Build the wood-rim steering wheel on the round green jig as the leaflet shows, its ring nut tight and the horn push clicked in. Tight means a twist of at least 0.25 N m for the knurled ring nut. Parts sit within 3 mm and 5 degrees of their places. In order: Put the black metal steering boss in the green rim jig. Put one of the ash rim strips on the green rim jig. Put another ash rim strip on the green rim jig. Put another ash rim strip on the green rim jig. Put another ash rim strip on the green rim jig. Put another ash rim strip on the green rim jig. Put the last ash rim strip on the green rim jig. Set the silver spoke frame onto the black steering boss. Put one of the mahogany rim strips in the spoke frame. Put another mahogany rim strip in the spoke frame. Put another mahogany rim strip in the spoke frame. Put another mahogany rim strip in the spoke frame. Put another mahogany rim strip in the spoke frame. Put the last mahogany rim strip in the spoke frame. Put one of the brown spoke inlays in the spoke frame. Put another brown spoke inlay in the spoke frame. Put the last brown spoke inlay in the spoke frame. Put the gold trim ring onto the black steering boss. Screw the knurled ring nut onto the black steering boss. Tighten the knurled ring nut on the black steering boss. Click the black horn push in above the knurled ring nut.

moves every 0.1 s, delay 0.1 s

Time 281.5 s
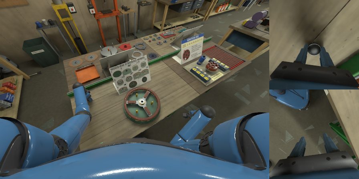C556 R604691299500600500491500600058e548656247 L379712360500600500414500551040e417640291

L500484499500500500490
L500475500
L501471501
L501481501
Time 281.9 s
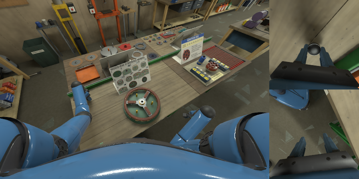C556 R604691299500600500491500600058e548656247 L379704361500600500414500551040e418641290

hold
L500500500
hold
hold
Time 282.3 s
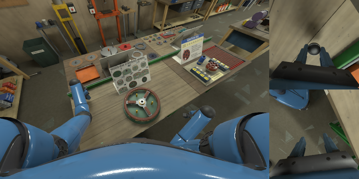C556 R604691299500600500491500600058e548656247 L379701361500600500414500551040e418641291

hold
L504489499
L511480499
L526480498
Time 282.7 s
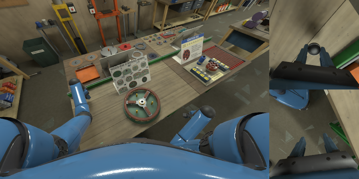C556 R604691299500600500491500600058e548656247 L383696360500600500414500551040e419642290

L539484496
L547491494
L552496494
L553498495
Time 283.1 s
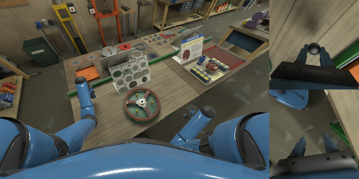C556 R604691299500600500491500600058e548656247 L402692358499600500414499551040e428647284

L553499496
L553500495
L552501494
L553501494
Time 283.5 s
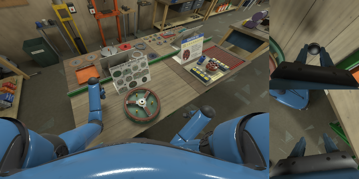C556 R604691299500600500491500600058e548656247 L425692356499600500414499551040e437650279

L554501494
L554501494
L554500495
L554499496
